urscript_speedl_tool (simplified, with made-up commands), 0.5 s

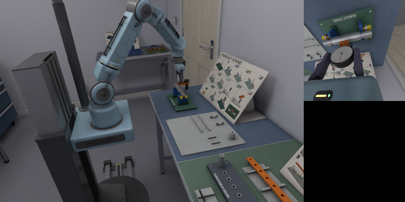R 125 444 1157, 0 100 2, -18 -2 98, 59. Base. Camera 611, -4 46 89, 100 8 0

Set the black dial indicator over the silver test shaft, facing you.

speedl(in_tool([0.000, 0.007, -0.016, 0.00, 0.00, 0.00]), a=5)
rq_move(46)
set_base([0.000, 0.000, 0.000])
